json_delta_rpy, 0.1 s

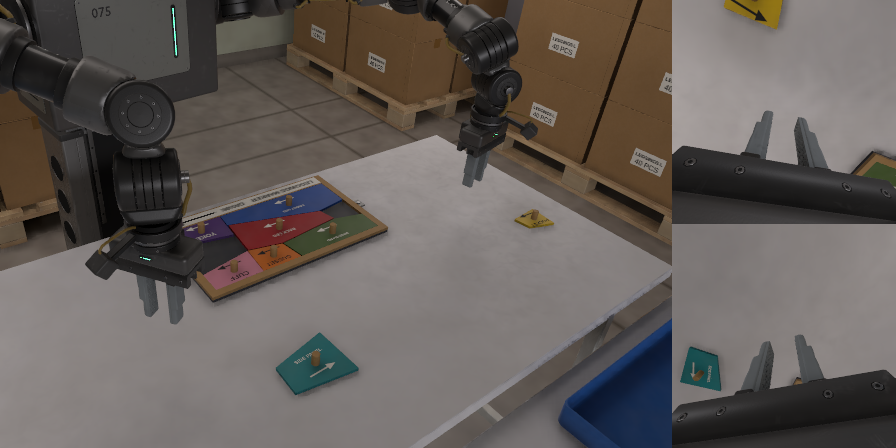R 596 -242 99, 0 0 -100, -88 -47 -1, 28. L 620 463 75, 0 -1 -100, 8 -100 1, 28. Base. Camera 1181 -538 691, -56 60 -57, 69 72 8

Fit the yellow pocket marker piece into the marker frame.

{"left": {"position": {"x": 6.9, "y": 14.3, "z": 0.3}}}
